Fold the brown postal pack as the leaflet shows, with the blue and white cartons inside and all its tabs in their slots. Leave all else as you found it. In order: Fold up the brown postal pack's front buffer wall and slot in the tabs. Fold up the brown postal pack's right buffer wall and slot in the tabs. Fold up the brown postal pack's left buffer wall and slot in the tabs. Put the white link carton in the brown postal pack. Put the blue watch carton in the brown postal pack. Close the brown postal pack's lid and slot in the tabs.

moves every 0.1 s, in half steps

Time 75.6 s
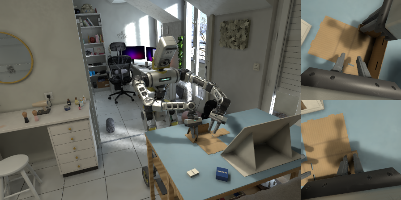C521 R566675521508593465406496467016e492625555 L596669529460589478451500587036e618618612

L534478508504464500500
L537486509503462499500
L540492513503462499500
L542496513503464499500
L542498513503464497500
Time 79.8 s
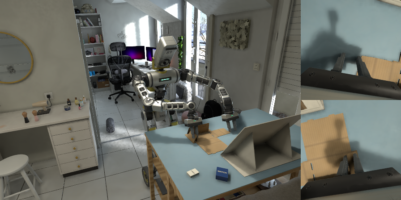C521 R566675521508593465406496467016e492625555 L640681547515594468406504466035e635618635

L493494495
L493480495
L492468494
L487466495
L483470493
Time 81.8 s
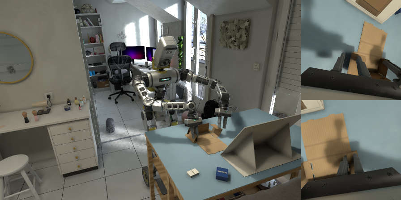C521 R566675521508593465406495467016e492625555 L614669538482588457411466468036e634619633

L455510483501500498500
L461518486505500489500
L471520488507500477500
L482518490511500470500
L490510493510500472500
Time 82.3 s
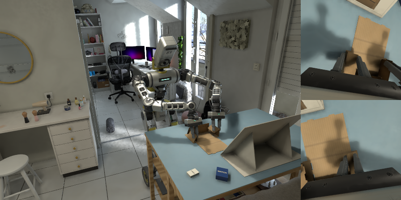C521 R566675521508593465406495467016e492625555 L605672535497592462407484467036e629618625

L493508495510500476500
L495506496509500480500
L495506496506500481500
L499504497503500488500
L501504498502500496500
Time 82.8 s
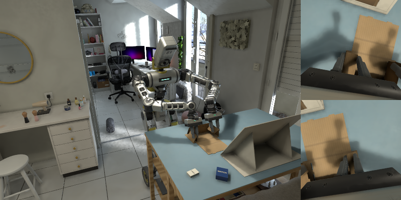C521 R566675521508593465406495467016e492625555 L604672534512594467406500467036e625616619

hold
hold
hold
L497510497500500500489
L493516497
L489520495
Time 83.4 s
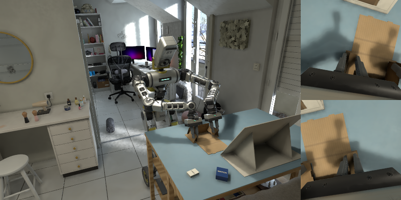C521 R566675521508593465406495467016e492625555 L604674534512594467406500466026e624617619

L487520495502500501497
L489516495
L489514495
L489514495
hold
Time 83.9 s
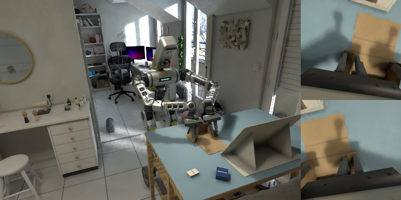C521 R566675521508593465406495467016e492625555 L602675534513594468406502466025e623617617

hold
L494514498500500504475
L500512500
L500512500
L498514499
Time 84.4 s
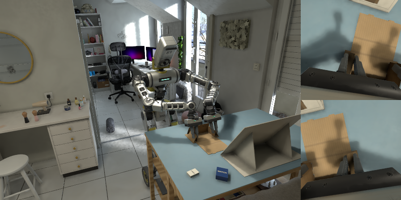C521 R566675521508593465406495467016e492625555 L603675534513594468406501465017e623617618

hold
L498514499
L500514500
L503514499
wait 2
L496516498
L491518496
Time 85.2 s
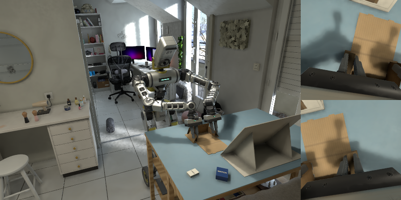C521 R566675521508593465406495467016e492625555 L603675534513594468406501466017e624617618

L489520495
hold
hold
R502510501503500499529 L496514498499500502500
R503496499500500500500 L501508498500500500500
R501456498 L501506498
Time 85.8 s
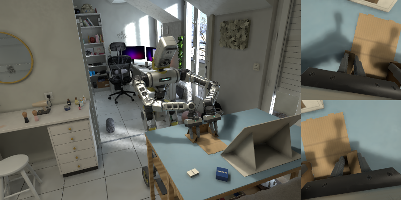C521 R566675521507593465406495467045e492625555 L603675534514594468406502466017e623617618

R500412500 L501504498499502502500
R493400501 L494504493499516502500
R479412504 L488504488499530502500
R450438511503498499500 L484504487500538500500
R424462520 L481504488500538500500
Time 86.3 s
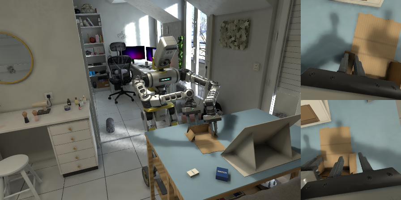C521 R561652522509593465406496466045e486616551 L601675532508594466401502484017e623617617

R407478524503498499500 L479504489499538502500
R400482527503498499500 L476504490499540502500
R397486528504498500500 L474504489499540502500
R399486529504496500500 L472504490499538502500
R399488529 L473504493502538501500
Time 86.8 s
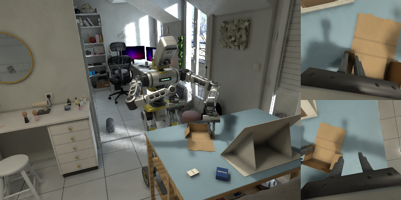C521 R534646529511594467407498463045e459617549 L595675529495594465402502519017e622617616

R397490528504496502500 L471504496502540501500
R398498526504496500500 L468504498499540502500
R397508528 L466504499499538502500
R399514529503498499500 L465504500499538502500
R407516526 L464504502502538501500
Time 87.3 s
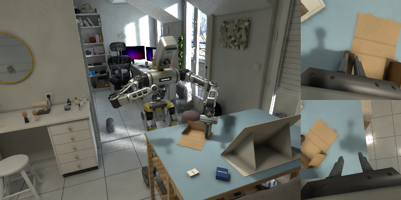C521 R506646537513594469408500461045e430615559 L587675528484594469415502552017e619618614

R441512516502498501500 L464504504502538501500
L463504506500538500500
R500502500502500501500 L462504508499540502500
R501500498 L463504510501540503500
L462504512502538501500
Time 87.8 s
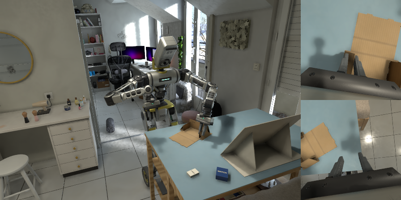C521 R499648539513595470408500460045e422613564 L577675530474594477439502579017e616618611

L459504515502538501500
L460504518502540501500
L464504519502536501500
L477504512502522501500
hold
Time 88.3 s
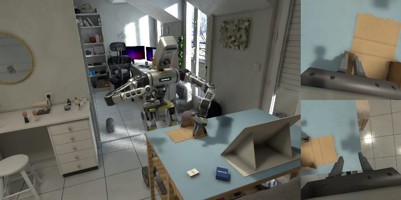C521 R499648539513595470408500460045e422613564 L568675534468594486465502594017e613619608

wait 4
R497500501
hold
hold
hold
L500500500500500500500
hold
hold
hold
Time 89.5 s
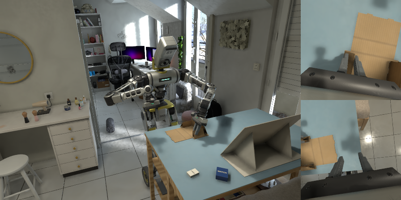C521 R498648539513595470408500460045e422613564 L568675534468594486466502594017e613619608

L500500500500500500518
hold
hold
hold
L500486500
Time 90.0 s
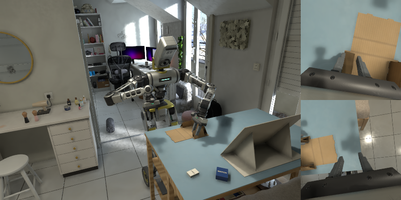C521 R498647539513595470408500460045e422613564 L568675534468594486466502594035e613619608

L501452503502498501500
L502426505502490501500
R500500500 L507428509500478500500
L512442514500470500500
L516456518502468501500
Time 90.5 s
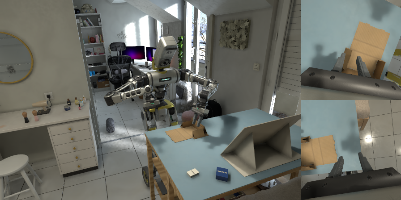C521 R498647539513595470408500460045e422613564 L570658536471594481450502586035e618612610

L520466524502466501500
L524476530502464501500
L528484536502464501500
L531490539500466500500
L533492540500466500500
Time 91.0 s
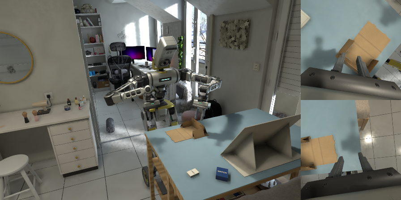C521 R498648539513595470408500460045e422613564 L577653546478594473424501565035e627609620

L534494543502464501500
L536496543502464501500
L536496543502464501500
L533496544502464501500
L533496544503466499500
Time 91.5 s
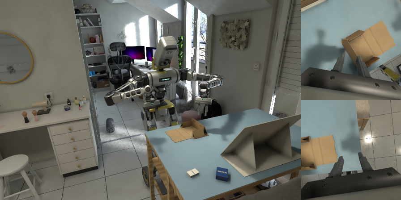C521 R498648539513595470408500460045e422613564 L586651558488594468407500536035e635608632

L536494543503466499500
L536494543502464501500
L535494545502464501500
L535496545502466501500
L535496545500466500500
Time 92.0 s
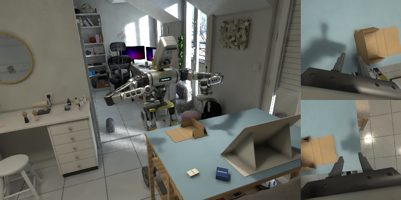C521 R498648539513595470408500460045e422613564 L596650570499594466400500503035e640606644

L535496545501464498500
L533494544503464499500
L533494544502464501500
L535494545502466501500
L534496547502466501500
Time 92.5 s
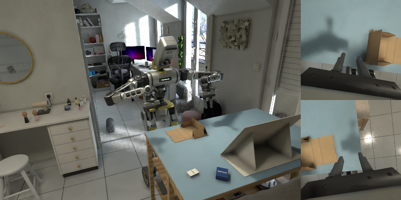C521 R498647539513595470408500460045e422613564 L606648583510594469405500470035e643605656

L529496538502470501500
L516498520500484500500
hold
L500500500
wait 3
L500498500
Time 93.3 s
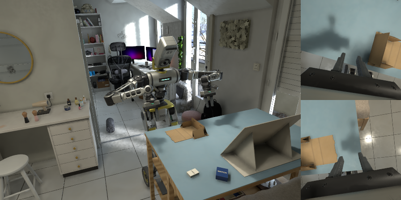C521 R498648539513595470408500460045e422613564 L608648587513595470408500460035e644604661

hold
hold
hold
B500500499
B500500495
B500500489
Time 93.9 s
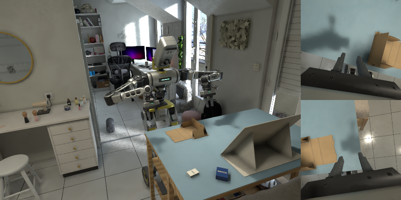C521 R497647539512595470408500461045e421613564 L608647586512595470408500461035e644604660

B500500482
B500500476
L498500499 B500500469
R498500499 B500500463
B500500457
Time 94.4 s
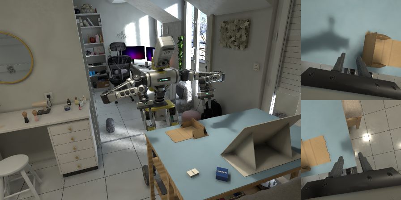C521 R484647541509595469404500472045e413613574 L599647575509595469404500472035e644604647

B500500452
B500500446
R500500502 B500500441
L498500498 B500500437
B500500433
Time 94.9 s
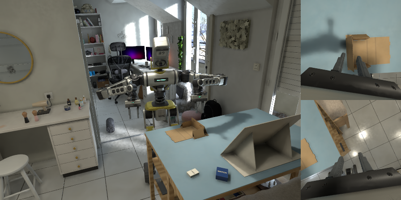C521 R460647551502595468400500493045e398613597 L579647558502595468400500493035e639604620

B500500429
R498500500 B500500425
B500500423
B500500420
B500500418
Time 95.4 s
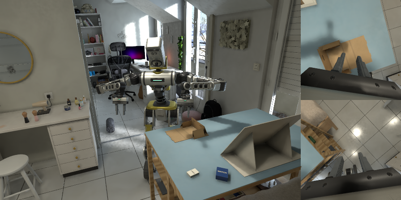C521 R432647571493595468403500523045e386613633 L549648543492595468403500523035e624604585

B500500417
B500500417
B500500416
B500500416
B500500416
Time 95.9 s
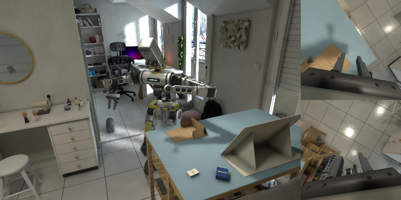C521 R409647601483595472415500552045e386613674 L512648538483595473415500552035e596604554

B500500418
B500500420
B500500422
B500500425
B500500428
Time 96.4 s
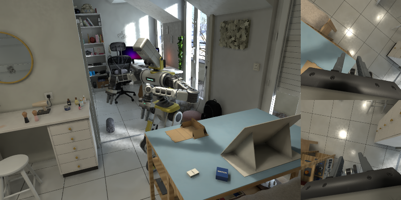C521 R398647634476595479434500575045e398613712 L477648544475595479434500575035e562604534

B500500432
B500500436
B500500441
B500500445
R501500498 B500500450
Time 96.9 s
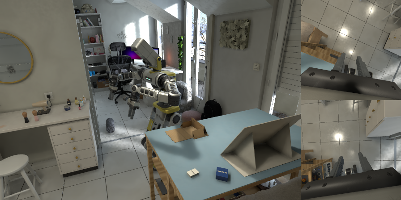C521 R397647661471595485453500588045e415613738 L453647555471595485453500588035e532604526

B500500456
B500500463
L503500499 B500500468
B500500474
B500500481
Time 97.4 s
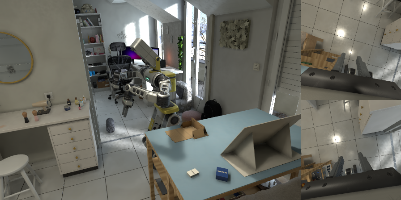C521 R398647676470595488464500593045e427613750 L441647564469595489464500593035e514604524

R499500497 B500500488
L501500498 B500500494
B504500498
B514500500
B526500499
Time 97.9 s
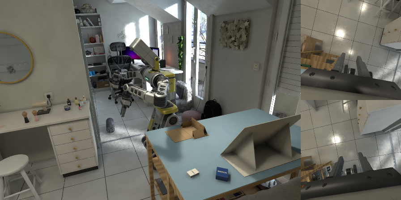C521 R396647676469595489466500594045e426613751 L437647563469594489466500594035e509604524

B538500498
B548500497
B556500497
B561500497
B564500497
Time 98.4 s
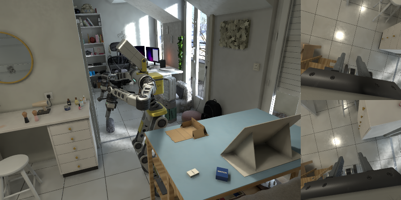C521 R368647667469595489467500594045e402613743 L408647554469595490467500594035e483604514

B564500497
B561499497
B555499497
B547500498
B538500498
